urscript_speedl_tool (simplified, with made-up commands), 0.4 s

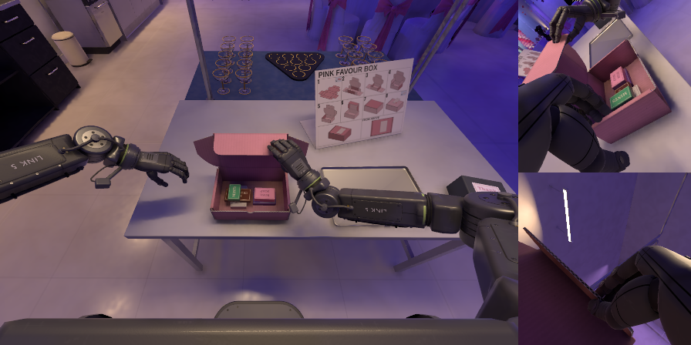R 40 424 399, -48 27 83, -42 -90 5, 3, tips 17 36 103, 16 52 107, 3 52 108, -11 46 104, -23 44 91. L -241 478 329, 17 98 3, -97 18 -17, 44, tips 13 -11 104, 17 -68 105, 4 -68 105, -10 -68 102, -23 -70 92. Base. Head 0 53. Camera 1413, 0 80 60, 100 0 0

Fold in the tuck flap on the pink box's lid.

right: speedl(in_tool([0.001, -0.001, -0.059, 0.00, 0.00, 0.00]), a=5)
right: rq_move(231)
right: set_thumb([0.002, -0.036, 0.013])
right: set_index([-0.002, 0.040, 0.012])
right: set_middle([-0.001, 0.037, 0.012])
right: set_ring([-0.003, 0.022, 0.005])
right: set_little([0.000, 0.006, 0.000])
left: speedl(in_tool([-0.024, -0.005, -0.015, 0.38, 0.46, -0.60]), a=5)
left: rq_move(116)
left: set_thumb([0.000, 0.000, 0.000])
left: set_index([0.000, 0.000, 0.000])
left: set_middle([0.000, 0.000, 0.000])
left: set_ring([0.000, 0.000, 0.000])
left: set_little([0.000, 0.000, 0.000])
set_base([0.000, 0.000, 0.000])
set_head([0.00, 0.00])
